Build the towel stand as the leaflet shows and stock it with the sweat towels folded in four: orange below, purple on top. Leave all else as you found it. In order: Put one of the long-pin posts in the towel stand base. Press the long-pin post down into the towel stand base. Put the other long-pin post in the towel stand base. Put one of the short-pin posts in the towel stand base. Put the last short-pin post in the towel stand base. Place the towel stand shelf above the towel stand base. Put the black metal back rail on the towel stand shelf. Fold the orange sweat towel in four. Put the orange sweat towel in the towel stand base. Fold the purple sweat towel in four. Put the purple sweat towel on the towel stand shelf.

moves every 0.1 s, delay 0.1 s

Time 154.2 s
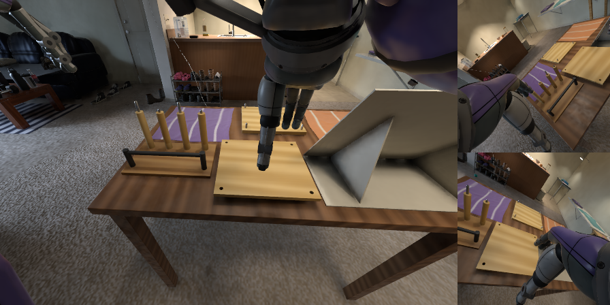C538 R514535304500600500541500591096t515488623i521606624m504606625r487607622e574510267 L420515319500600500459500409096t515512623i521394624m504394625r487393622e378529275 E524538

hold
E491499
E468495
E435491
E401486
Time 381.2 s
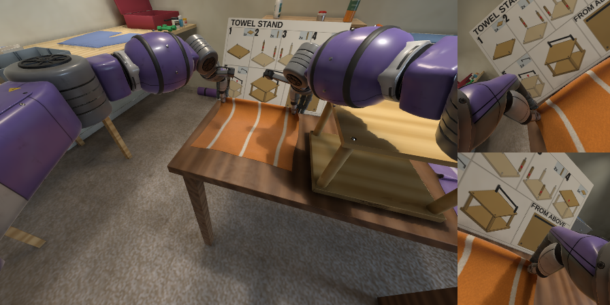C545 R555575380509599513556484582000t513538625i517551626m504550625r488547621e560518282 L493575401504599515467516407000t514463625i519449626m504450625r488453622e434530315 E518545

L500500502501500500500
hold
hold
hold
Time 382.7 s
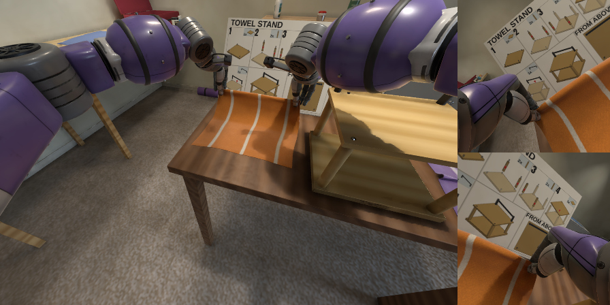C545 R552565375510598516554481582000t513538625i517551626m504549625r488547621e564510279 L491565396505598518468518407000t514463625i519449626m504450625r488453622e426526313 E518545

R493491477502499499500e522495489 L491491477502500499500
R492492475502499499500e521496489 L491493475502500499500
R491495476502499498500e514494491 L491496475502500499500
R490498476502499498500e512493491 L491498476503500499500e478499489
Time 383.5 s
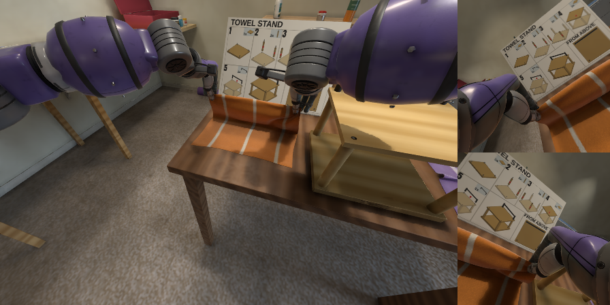C545 R545561356514596524550472582000t513538625i517551626m504549625r488547621e577503271 L484561377509596527469529409000t514463625i519449626m504450625r488453622e406526304 E518545

R493513478505499497500 L492513479505500499500
R493515479505499497500 L493514480505500498500e484506487
R494516481504499497500 L493514481505500498500
R494516482504499497500 L493515482505500499500
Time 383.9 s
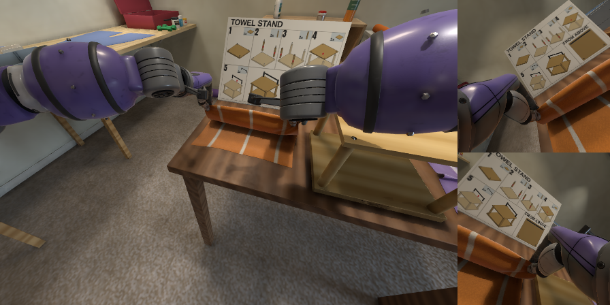C545 R542566347518593532547463580000t513538625i517551626m504549625r488547621e579504270 L481566368511593535470537412000t514463625i519449626m504450625r488453622e398530298 E518545

R494518484504499498500 L494518483504500499500
R494518486503499498500 L495519484504500498500
R495518488503500498500 L497518486504501498500
R496515490503500498500 L498515489503501499500
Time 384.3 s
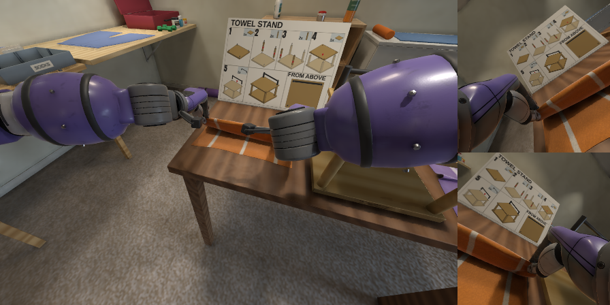C545 R540573340521590538544457578000t514538625i517551626m504549625r488547621e579507271 L478573361513590541471543415000t514463625i519449626m504450625r488453622e393534294 E518545

R497512493 L498512493502500500500
R498508495501500499500 L498509495
R498504497 L498505498
hold
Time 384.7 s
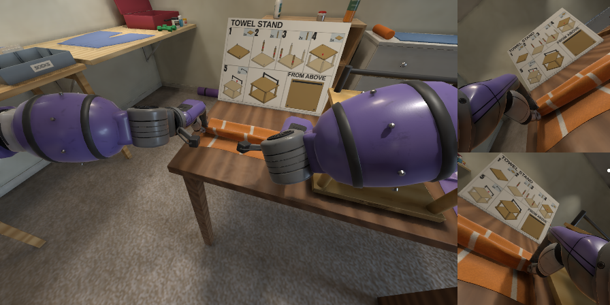C545 R538578337523588541544453577000t514538625i517551626m504549625r488547621e577511273 L477578358514588544471547416000t514463625i519449626m504450625r488453622e392536292 E518545

L500500500
hold
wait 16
Rt503521492i503487495m501495497r500502500 Lt503478491i500514494m500504497r500499500
Rt503509496i503495498m500504499r499509501 Lt502490496i501503498m500496499r499492500
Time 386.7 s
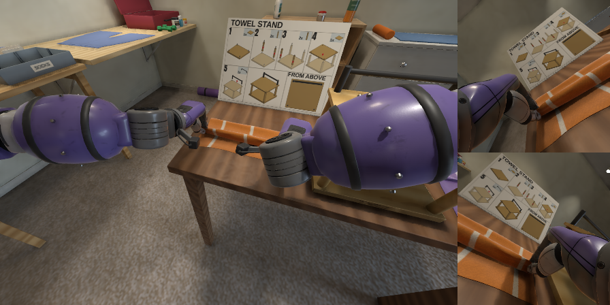C545 R538579337523588541543453577000t514538625i517551626m504549626r488547621e577511273 L477579357514589544471546416000t514463625i519449626m504450625r488453622e392537292 E518545

Rt501495499i502510500m500512500r500513501 Lt501504499i502489501m500488500r500485500
Rt500489500i500515500m500517501r500514500 Lt501511500i502486500m500485501r500483500
Rt500487500i500516499m500513500 Lt500514500i501485499m500487500r501489500
Rt500492501i500509500r500508500 Lt500509500i501492499m500493500r500494500
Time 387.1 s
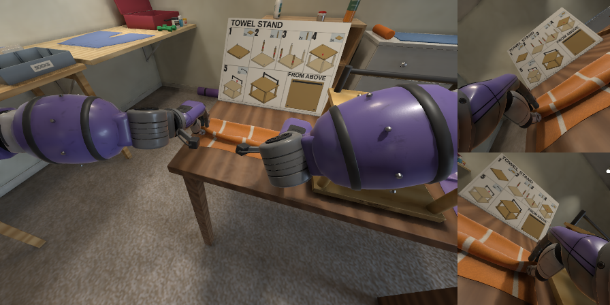C545 R538579337523588541543453577016t515532624i521562626m504563626r488561622e577511273 L477579357514589544471546416016t515468624i521438626m504437625r487437622e392537292 E518545

Rt500497500i500503500m500502500r500505500 Lt500503500
hold
Lt500499500i500501500
hold
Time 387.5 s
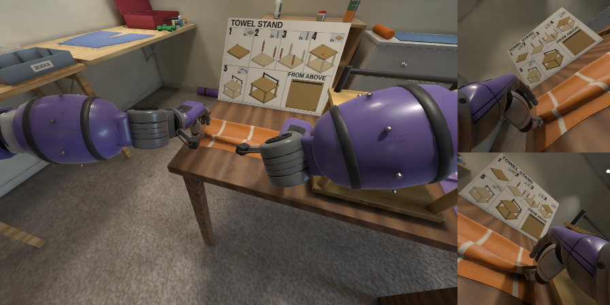C545 R538579337523588541543453577026t515527624i521567625m504567626r488567622e577511273 L477579357514589544471546416026t515474624i521433625m504433625r487433622e392537292 E518545

R500501499 L499500498
R499501496499500501500 L498501495499500500500
R498501493498500501500 L497501491497500501500
R496500490497500502500 L496501487495500502500
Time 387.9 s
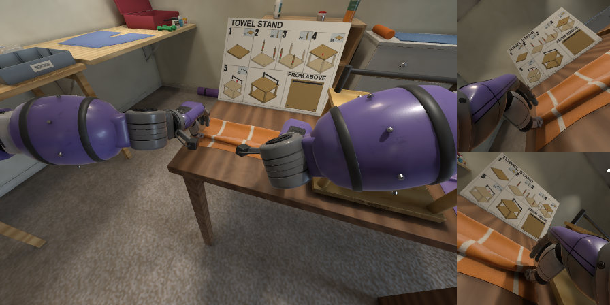C545 R538579335522589540544455578026t515527624i521567625m504567626r488567622e577511273 L476579355514589543471545415025t515473624i521434625m504433625r487433622e391536291 E518545

R496500489496499502500 L495501486494500502500
R497500488495500502500 L495501487494500502500
R497500488495500502500 L496501487494500502500
R496500488494500503500 L497500488494500502500
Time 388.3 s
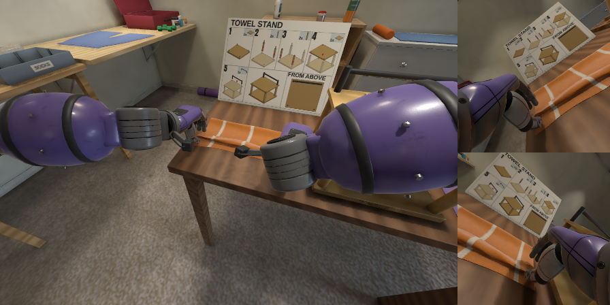C545 R536579330519592535545460580026t515527624i521567625m504567626r488567622e578510272 L474580350512593536470538412025t515473624i521434625m504433625r487433622e389535289 E518545

R496500488494500504500 L497500490495500502500
R496501488494500504500 L497500491495500502500
R496501490494500503500 L497500492494500502500
R497500491495500502500 L498499494495500501500e499493500
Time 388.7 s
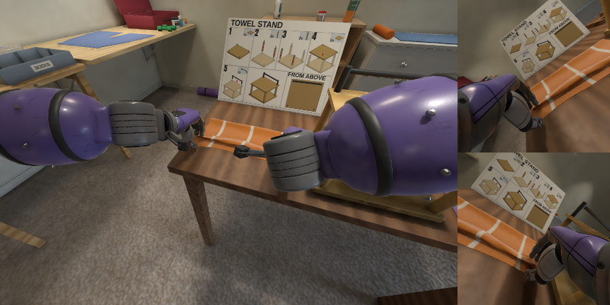C545 R534580325514595527547469583026t515527624i521567625m504567626r488567622e580509271 L473580345509595528469530410025t515473624i521434625m504433625r487433622e388534288 E518545

R498500492496500502500 L499499495496500501500
R499500495497500502500 L499500497
R499499498498500501500 L499500498499500501500
L499500499499500500500
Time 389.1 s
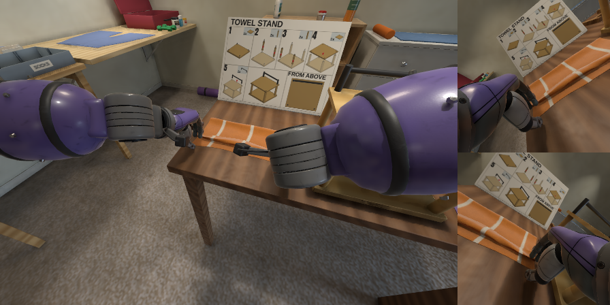C545 R533579322512597522547475585026t515527624i521567625m504567626r488567622e581508270 L472579343508597524468525408025t515473624i521434625m504433625r487433622e388532288 E518545

hold
hold
R500497504499499501500 L504496503499500501500
R500492509497498501500e503492496 L507491507497500501500
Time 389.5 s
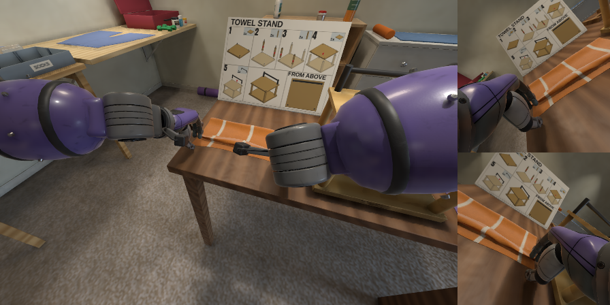C545 R533579322512597521547476585026t515527624i521567625m504567626r488567622e581508270 L472579343507597523468524408025t515473624i521434625m504433625r487433622e388531288 E518545

R502488514495496502500e503489494 L510488511495500502500
R502486517494495503500 L512487514494500502500
R502488520494495504500 L514489516494500502500
R502494521495495503500 L514494517494500502500
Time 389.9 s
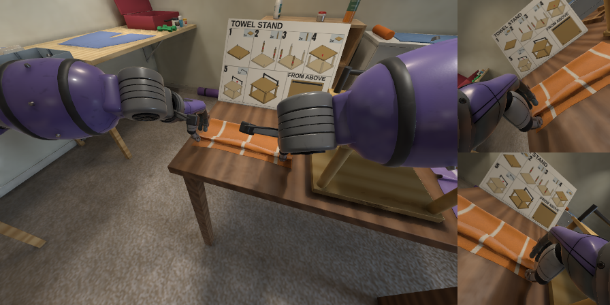C545 R534575328507599514543484589026t515527624i521567625m504567626r488567622e583506268 L477575348505599516468516407025t515473624i521434625m504433625r487433622e393530294 E518545

R502498524495496502500 L515498520494500502500
R503500526495496502500 L515501522495500502500
R503503526496496502500 L514504522496500502500
R503505525496496502500 L514505521496500501500
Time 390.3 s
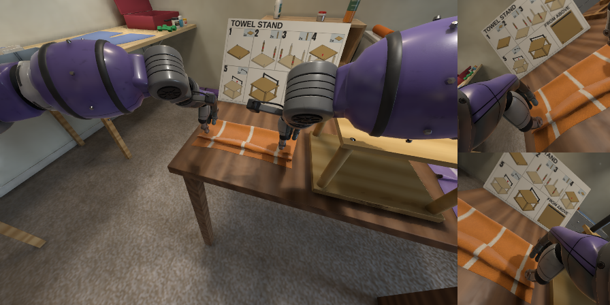C545 R535574338503600507538492592026t515527624i521567625m504567626r488567622e583506268 L483575356502600507467508406025t515473624i521434625m504433625r487433622e402528301 E518545

R503507520497496502500 L511507517496500501500
R503507517497497502500 L507508515497500501500
R502510510 L504510510
R502513506500499500500 L502512507
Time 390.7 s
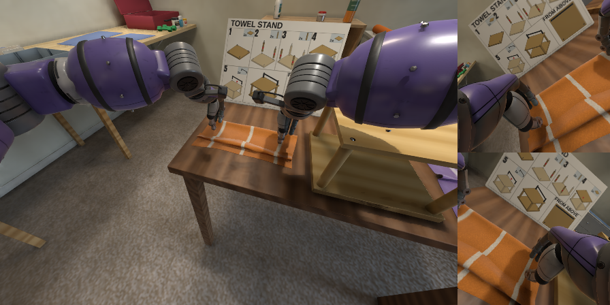C545 R536578347500600501533499594026t515527624i521567625m504567626r488567622e580511271 L487578363500600502467502406025t515473624i521434625m504433625r487433622e410529306 E518545

R501513502 L502512503500500500500
R501510501 L501510502
R500505498 L500505498
R499503495 L498502495
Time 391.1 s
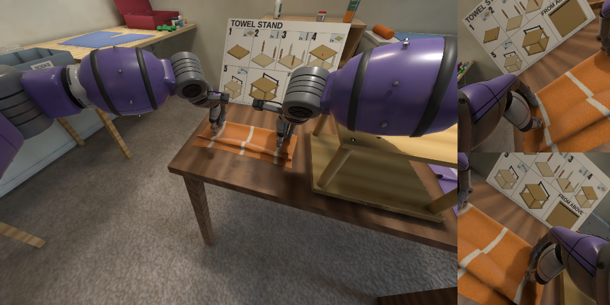C545 R536582347501600502533498595026t515527624i521567625m504567626r488567622e580513272 L488582364500600502467501406025t515473624i521434625m504433625r487433622e411531307 E518545

R497501492 L497501491
R496501491 L496501489
R496500490 L496500488
R497500489 L496500488
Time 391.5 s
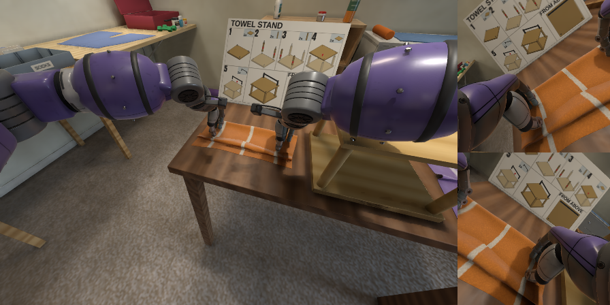C545 R535583344501600502533498595026t515527624i521567625m504567626r488567622e581513271 L486583360500600502467502406025t515473624i521434625m504433625r487433622e409532306 E518545

R496500489 L496500489
R496500489 L496500489
R496500488 L496500489
R496499488e501494498 L496500488e493497496
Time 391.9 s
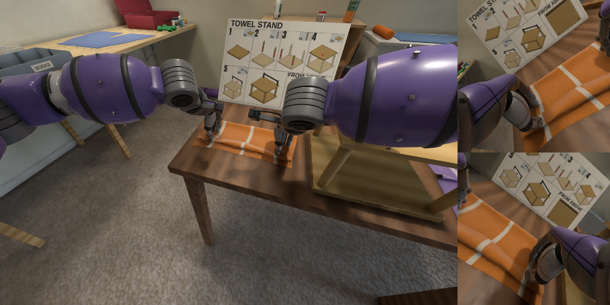C545 R533583338501600502533498595026t515527624i521567625m504567626r488567622e583512270 L484583355500600502467502406025t515473624i521434625m504433625r487433622e405532303 E518545

R496499488 L496500488e494496496
R496500489 L497500489
R497500489 L497500488
R497501489 L497501488
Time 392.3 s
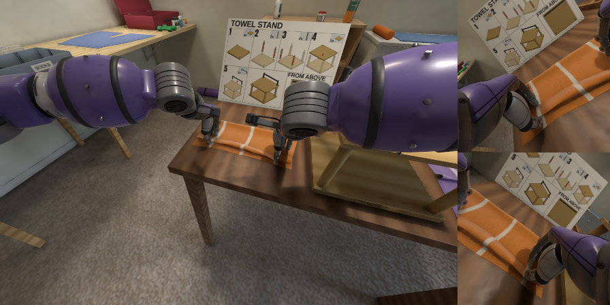C545 R532582334501600502533498595026t515527624i521567625m504567626r488567622e583510269 L483583350500600502467502406025t515473624i521434625m504433625r487433622e403531302 E518545

R497500490 L497500490
R497500492 L497500492
R498500494 L498500495
R498500495 L499500496
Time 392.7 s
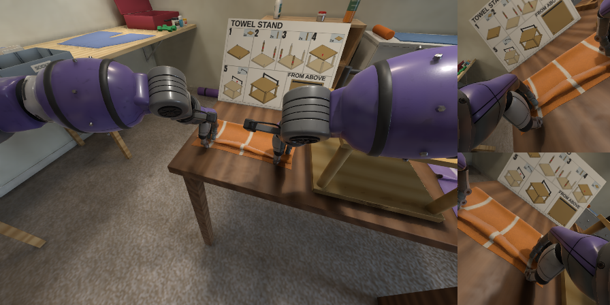C545 R530582330501600502533498594026t515527624i521567625m504567626r488567622e584510269 L482583346500600502467502406025t515473624i521434625m504433625r487433622e401531300 E518545

L499500498
hold
hold
hold
R500501500499500500500 L501501500499500500500
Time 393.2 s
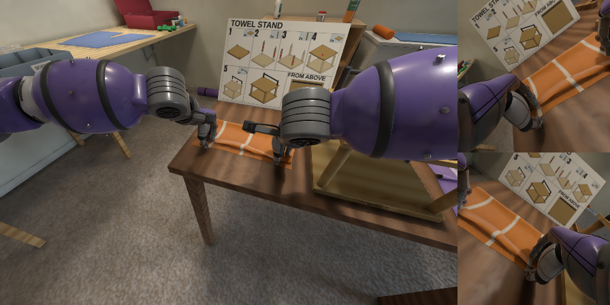C545 R530582329501600502533498594026t515527624i521567625m504567626r488567622e584510269 L481583346500600502467502406025t515473624i521434625m504433625r487433622e400531300 E518545

R499503500498500501500
R498502497 L499501497499500501500
R498501493 L497501494
R497500491 L497500491
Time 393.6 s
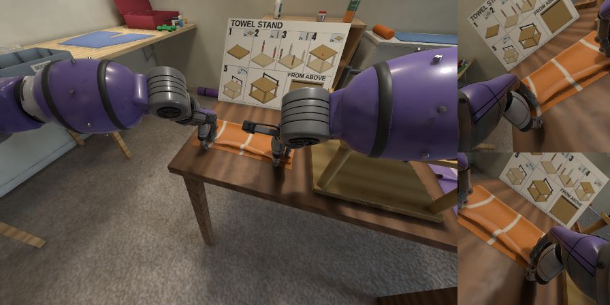C545 R530583328500600500533500595026t515527624i521567625m504567626r488567622e584510269 L481583345499600500467500405025t515473624i521434625m504433625r487433622e400531300 E518545

R497500491 L497500490
R497500491 L497500489
R497500489 L496500489
R497500489 L496500490
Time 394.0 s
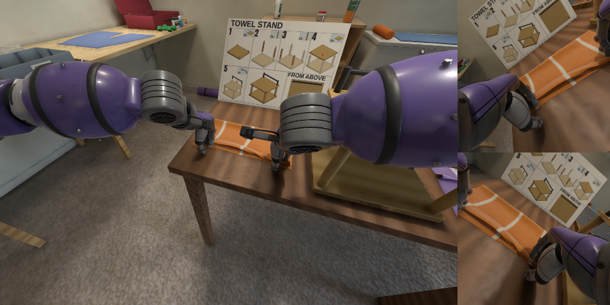C545 R528583324500600500533500595026t515527624i521567625m504567626r488567622e584510268 L480583341499600501467500405025t515473624i521434625m504433625r487433622e399531299 E518545

R496500490 L497500491
R497500492 L498501492
R498501493i500499500 L498501494
L499500496
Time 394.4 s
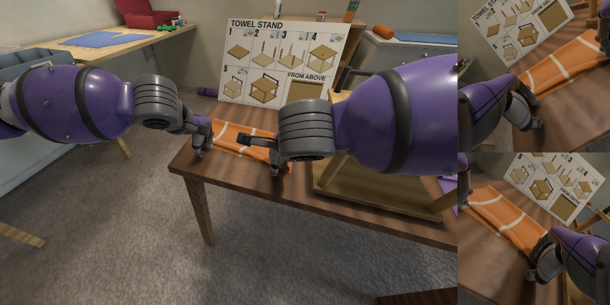C545 R527583320500600501533500594025t515527624i521567625m504567626r488567622e584509268 L478583337499600501467500406025t515473624i521434625m504433625r487433622e397532297 E518545

R499500499
L500500500
hold
hold
R501495500t500502500i500497500m500497500r500497500 L500495501t500498500i500501500m500503500r500504500
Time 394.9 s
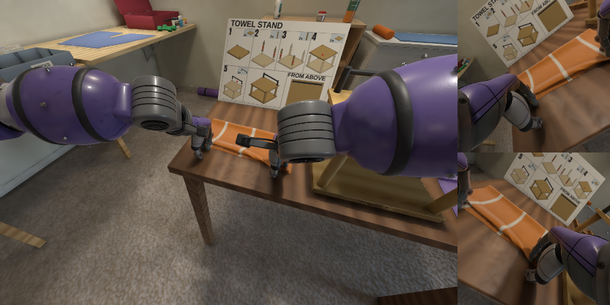C545 R527583320500600500533500594025t515527624i521566625m504567626r488567622e584509268 L478583336499600500467500405025t515473624i521434625m504433625r487433622e396532297 E518545

R501490501t500505500i500495500m500494500r500495500 L500491501t500495500i500504500m500505500r500506500
R500486503500499500500i500495500r500495500 L500487503500501500500r500506500
R500487505t500504500i500495500m500494500r500495500 L500487505500502500500t500496500i500504500m500505500r500505500
R499488508500498500500t500504500r500496500 L501488507500503500500t500496500i500504500m500504500
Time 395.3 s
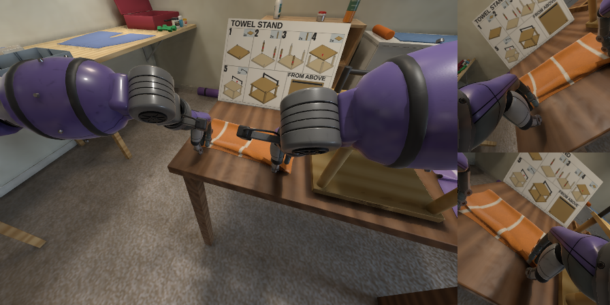C545 R527579321500600500532500595016t515531624i521561625m504562626r488562622e585508267 L478579337499600500466500406016t515469624i521437625m504438625r487439622e396530297 E518545

R498489511500497500500t500504500 L502488510500504500500i500504500e501492501
R497489515500496500500t500504499i500497499m500498499r500493500 L503489513500504500500t500496499i500502500
R496490517500497500500t500501500i500499500m500500499r500499500 L503491515500504500500t500499500
R494492520500497500500r500501500 L504493518500504500500t500496499i500502500m500501500
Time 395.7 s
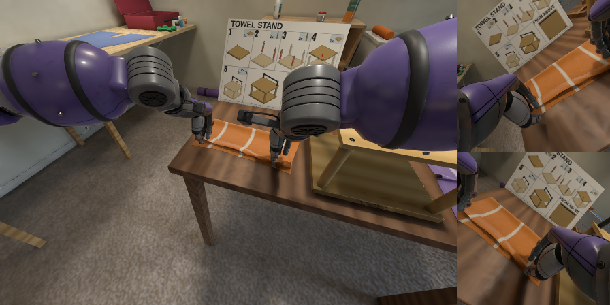C545 R526574326500600500528500596007t515536624i521558625m504558625r487556622e584506267 L479575342499600500461500408009t515465624i521441625m504441625r487441622e397528297 E518545

R492494522500497500500m500501500 L504494520500504500500t501491497i499505498m500503499
R493496521500497500500 L504495519500504500500t500499500i500501500m500501500
R494497519 L503497517500503500500t499504501m500499500
R495499515501499500500 L502498514500502500500t499506502i500497501
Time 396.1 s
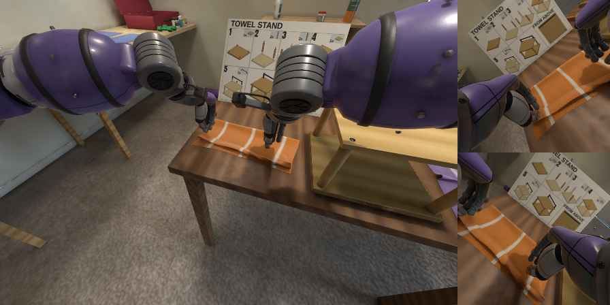C545 R523572335500600500524500597009t515535624i521558625m504559625r488559622e580506270 L481572350499600500456500410002t516460623i521444624m504443625r487441622e400528300 E518545

R496501511501499500500 L502499510
R498501506 L501500506501501499500
R500500502
L500500500500500500500
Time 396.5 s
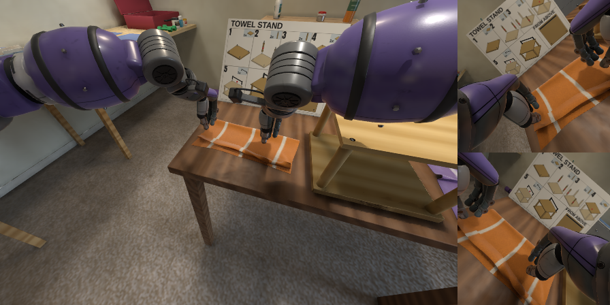C545 R522572339500600500523500597009t515535624i521558625m504559625r488559622e577507272 L482572354500600500454500411009t515465624i521441625m504441625r487441622e402528301 E518545

hold
hold
R497505504500498500500 L502506504500501500500
R493511507499495500500 L505511507500503500500
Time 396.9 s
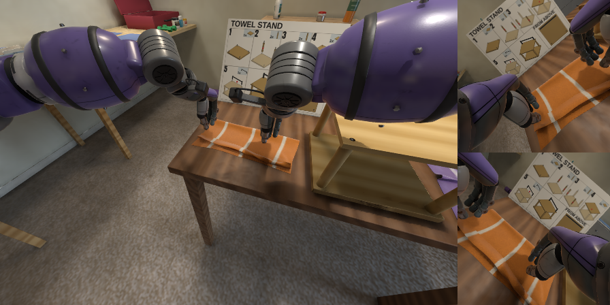C545 R522572339500600501523499597009t515535624i521558625m504559625r488559622e577507272 L482572354499600500454500411009t515465624i521441625m504441625r487441622e402528301 E518545

R491515509499494500500 L506514509500504500500
R491515509500495500500 L506514510500504500500
R491514508500495500500 L506515509500504500500e507502505
R492513508500495500500e493506505 L506514508500504500500
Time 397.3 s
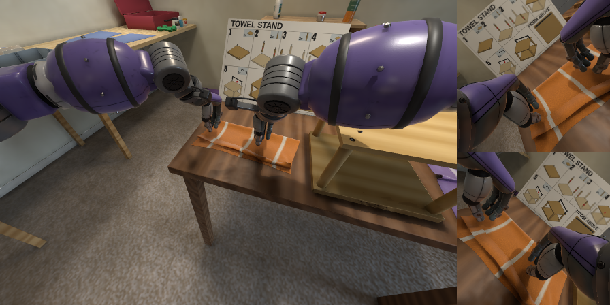C545 R518579343500600499514501599009t515535624i521558625m504559625r488559622e574512275 L485579358499600500449499414009t515465624i521441625m504441625r487441622e405530303 E518545

R496511505 L503511505
R498509502 L501510502
R500508499 L500507500500500500500
R500506499 L499505500
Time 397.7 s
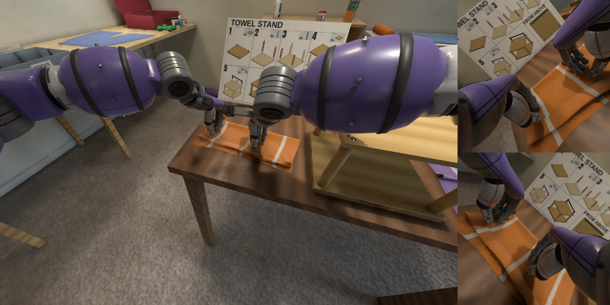C545 R516582344500600499511501599009t515535624i521558625m504559625r488559622e572513276 L486582359499600500447499415009t515465624i521441625m504441625r487441622e406530304 E518545

R500504500 L499503500
R500502500500499500500 L499502501
R500501500i500501500
hold
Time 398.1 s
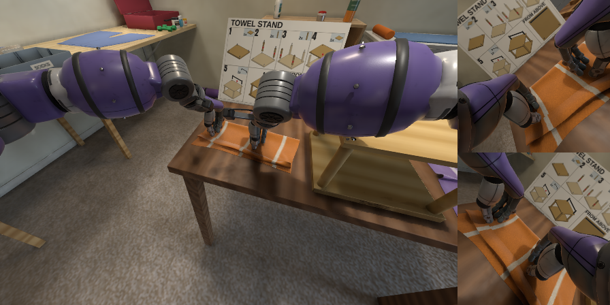C545 R516583344500600500510500599009t515535624i521558625m504559625r488559622e572514276 L485583360499600500447499415009t515465624i521441625m504441625r487441622e406531304 E518545

hold
Rt499501500
hold
hold
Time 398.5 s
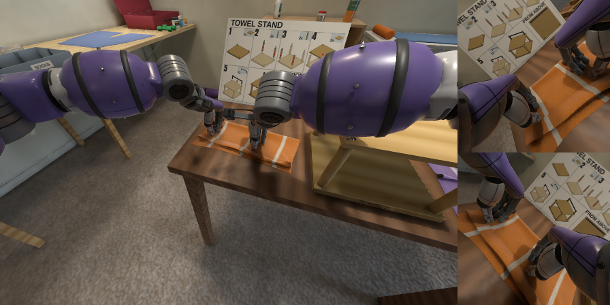C545 R516583344500600500511500599008t515535624i521558625m504559625r488559622e572514277 L485583360499600500447499415009t515465624i521441625m504441625r487441622e406531304 E518545

hold
R500502500 L500502500i501500501
Ri501501500
L500502500
hold
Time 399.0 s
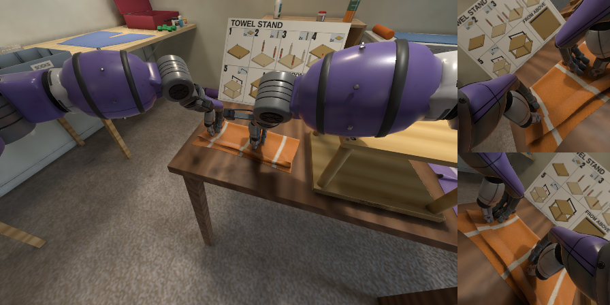C545 R516583344500600500511500599008t515535624i521558625m504559625r488559622e572514277 L485583360499600500447500415008t515465624i521442626m504441625r487441622e406531304 E518545

hold
Li500499500
R500502499t500493500i500508500m500506500r500506500 L499503498t500506500i499493500m500495500r500494500
R500502496t500485500i499515500m500512500r500509500 L498503495t500513500i499485500m500489501r500488500
R500502492t500477500i499522500m500515501r500514500 L496502493t500521499i499478499m500485500
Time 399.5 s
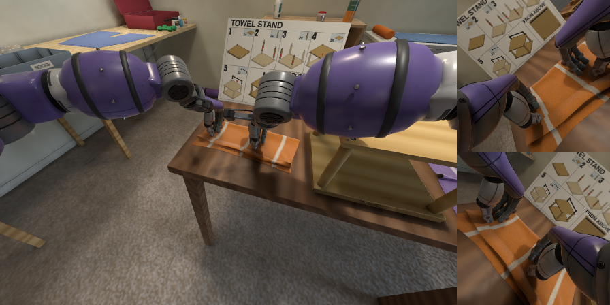C545 R516583344500600500511500599013t515534624i521562625m504562625r487562622e572514277 L485583359499600500447500415013t515467624i521440625m504439625r487438622e406531304 E518545

R500501491t500471499i499526499m500517501r500516500 L495502492t500526498i500473498m500483500r500488500
R500501491t501468497i499529497m500522500r500520500 L495502493t500528498i500471497m501478500r500484500
R499502491t501475496i500517498m500521499r500513500 L495502493t500513500i500476497m501478499
R499502492t500488498i501500501m500518499r500508500 L495502493t500506500i500495500m501481499r500489499
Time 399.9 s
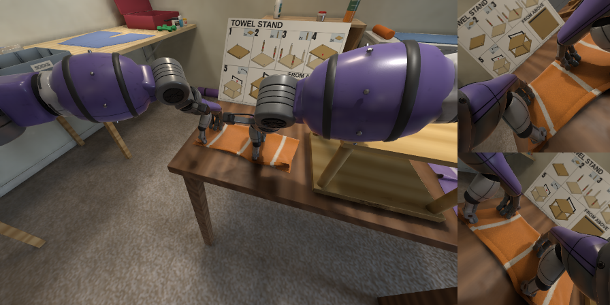C545 R516583340500600500510500599080t516497622i520596623m504587625r487585622e574513275 L483584356499600500447500415075t515499623i521403622m504414624r487418622e403531302 E518545

R499501492t499502502i501491503m500504500r500501500 L495502493t500497501i500508502m500488499
R499501494t500517504i500487502m500492501r500495500 L497502495t500494501i500513503m499503501r500502500
Rt500525503i500487501m500486501 Lt500486501i500513502m499511501
R500501499t501524500i500488500m500488500 Lt501479500i500515501m500514501r500504500
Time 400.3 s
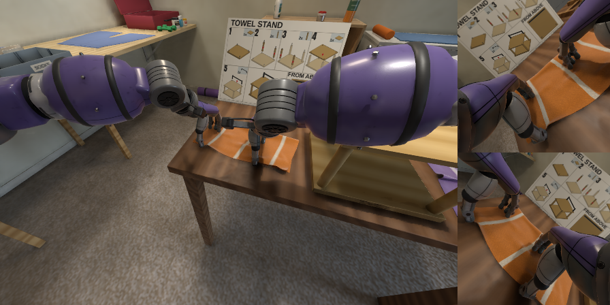C545 R516583337500600500511500599068t515504624i521586625m504588625r487584622e575513275 L482584354499600500447500415071t515495624i520411625m504407624r487415622e401532300 E518545

Rt501517499i500490500m500491500r500496500 Lt501483499i500513500m500511500r500504500
Rt500508498i500491499m500491499r500492500 Lt500491499m500509500r500507500
Ri499491499m500491500r500489500 Li500508499m500508500r500510500
Rt499499500m500492500r500489500 Lt500501500i500506500m500507501r500509500
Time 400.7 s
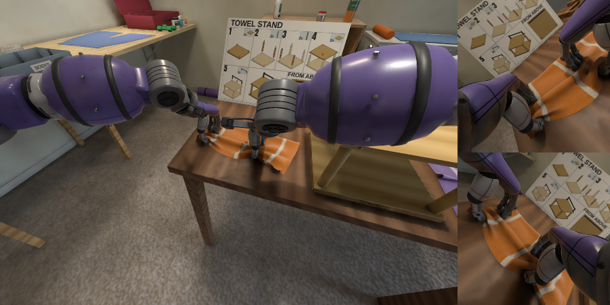C545 R516583337500600500510500599036t516524623i522576625m504575624r487576622e575513275 L482584354500600500447500415039t516476624i521423625m504421624r487422622e401532300 E518545

Rt500498501r500492499 Lt500502500r500507500
Rt500497501i500497500m500497500r500495500 Lm500503500r500505500
Rm500498500r500497500 Lt500502500i500502500m500503500r500504500
Rm500498500r500497500
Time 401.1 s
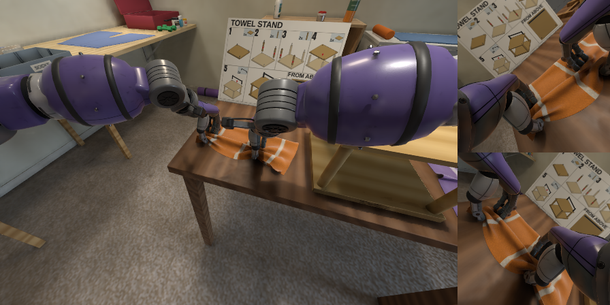C545 R516583337500600500510500599033t515522624i521572625m504569625r487566622e575513275 L482584354500600500447500415036t516478624i521427625m504427625r487431622e401532300 E518545

Ri500498500
Lr500501500
Rm500499500r500499500
Rt500499500 Lt500501500
R500501500499500500500 L499502500498500501500
R500501500497500500500 L499501500497500502500
R500500501496500500500 L500500502495500503500
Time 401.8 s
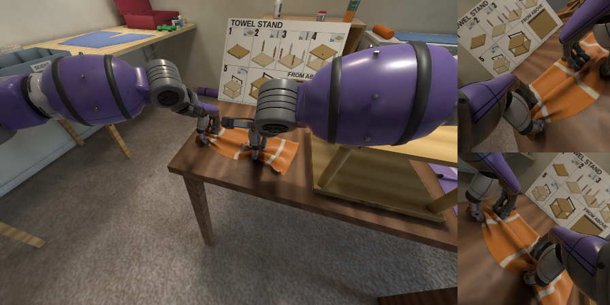C545 R516583337500600500510500599034t515521624i521572625m504567625r487564622e575513275 L482584354500600500447499415037t515480624i521428625m504428625r487433622e401531300 E518545

R500500502495500501500 L500499503494499505500
R501499502494501501500 L501498504493499505500
R501499502494500500500 L501498505494500504500
R500498503495500500500 L502498505496500503500
